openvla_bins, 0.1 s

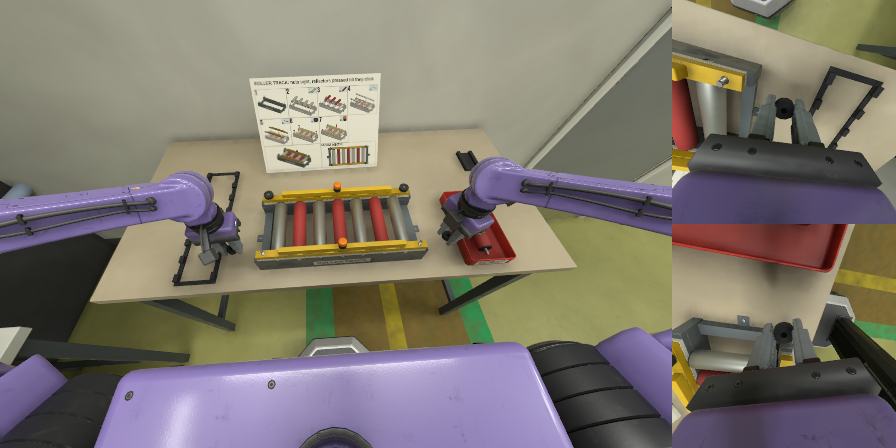R 298 30 594, 0 54 84, 40 77 -49, 26. L -266 62 572, 0 54 84, -99 13 -8, 25. Base. Head -4 57. Camera 612, 0 -54 -84

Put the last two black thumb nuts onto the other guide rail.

125 125 122 128 107 95 1 131 125 122 128 112 103 1 128 128 128 128 128
